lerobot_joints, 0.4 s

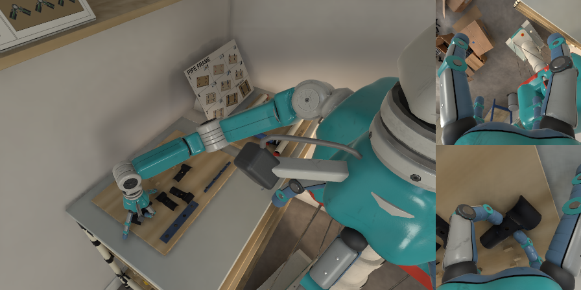R joints 29 47 -14 56 50 -84 51, 466 -551 808, 0 0 -100, 51 -86 0, 26, tips 0 -20 111, 96 0 108, 0 20 111, -96 0 108. L joints 132 18 -76 41 -56 115 -31, 418 -16 1391, 0 0 -100, 0 -100 0, 126, tips 0 73 123, 73 0 123, 0 -73 123, -73 0 123. Torso joints 523. Base. Camera 564 -12 1616, -45 -55 -70, -78 63 0
{"right_j1.pos": 28.8, "right_j2.pos": 46.8, "right_j3.pos": -14.1, "right_j4.pos": 55.9, "right_j5.pos": 50.0, "right_j6.pos": -84.4, "right_j7.pos": 51.4, "right_grip.pos": 21, "right_thumb_x.pos": 0.0, "right_thumb_y.pos": -19.6, "right_thumb_z.pos": 110.7, "right_index_x.pos": 96.1, "right_index_y.pos": 0.0, "right_index_z.pos": 108.4, "right_middle_x.pos": 0.0, "right_middle_y.pos": 19.9, "right_middle_z.pos": 110.6, "right_ring_x.pos": -96.2, "right_ring_y.pos": 0.0, "right_ring_z.pos": 108.5, "left_j1.pos": 132.3, "left_j2.pos": 18.5, "left_j3.pos": -76.5, "left_j4.pos": 40.8, "left_j5.pos": -56.4, "left_j6.pos": 114.8, "left_j7.pos": -31.1, "left_grip.pos": 100, "left_thumb_x.pos": 0.0, "left_thumb_y.pos": 72.7, "left_thumb_z.pos": 123.1, "left_index_x.pos": 72.8, "left_index_y.pos": 0.0, "left_index_z.pos": 123.1, "left_middle_x.pos": 0.0, "left_middle_y.pos": -72.8, "left_middle_z.pos": 123.1, "left_ring_x.pos": -72.8, "left_ring_y.pos": 0.0, "left_ring_z.pos": 123.1, "t1.pos": 522.9, "forward.pos": 0.0, "left.pos": 0.0, "turn_left.pos": 0.0}

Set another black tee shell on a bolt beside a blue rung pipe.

{"right_j1.pos": 28.6, "right_j2.pos": 47.1, "right_j3.pos": -13.9, "right_j4.pos": 56.6, "right_j5.pos": 50.1, "right_j6.pos": -85.0, "right_j7.pos": 51.7, "right_grip.pos": 8, "right_thumb_x.pos": 0.0, "right_thumb_y.pos": -17.1, "right_thumb_z.pos": 109.2, "right_index_x.pos": 93.6, "right_index_y.pos": 0.0, "right_index_z.pos": 110.4, "right_middle_x.pos": 0.0, "right_middle_y.pos": 14.2, "right_middle_z.pos": 108.2, "right_ring_x.pos": -93.2, "right_ring_y.pos": 0.0, "right_ring_z.pos": 110.5, "left_j1.pos": 132.3, "left_j2.pos": 18.5, "left_j3.pos": -76.4, "left_j4.pos": 40.9, "left_j5.pos": -56.4, "left_j6.pos": 114.8, "left_j7.pos": -31.1, "left_grip.pos": 100, "left_thumb_x.pos": 0.0, "left_thumb_y.pos": 72.7, "left_thumb_z.pos": 123.1, "left_index_x.pos": 72.8, "left_index_y.pos": 0.0, "left_index_z.pos": 123.1, "left_middle_x.pos": 0.0, "left_middle_y.pos": -72.8, "left_middle_z.pos": 123.1, "left_ring_x.pos": -72.8, "left_ring_y.pos": 0.0, "left_ring_z.pos": 123.1, "t1.pos": 522.8, "forward.pos": 0.2, "left.pos": 0.0, "turn_left.pos": 0.0}
